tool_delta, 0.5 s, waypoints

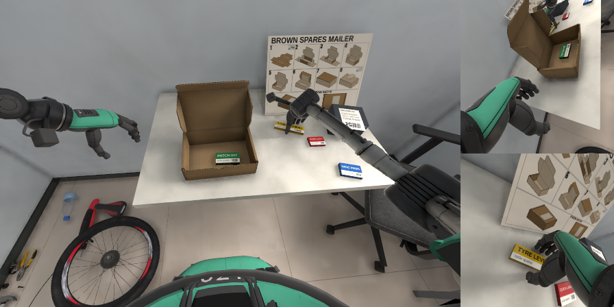R 248 513 525, 0 100 2, 42 -1 91, 54, tips 15 12 124, 21 82 126, 4 81 125, -13 81 121, -28 83 109. L -301 384 309, 0 100 0, -68 0 -73, 70, tips 15 -4 124, 21 -90 125, 4 -89 125, -13 -90 122, -27 -90 109. Base. Head -5 48. Camera 535, 1 80 59, 100 -1 0

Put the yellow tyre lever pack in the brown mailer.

R500500506500500500483t500507500i500489500m500490500r500492500l500490500 L500500500500500500499t500499500i500501500m500500500r500499500l500500500
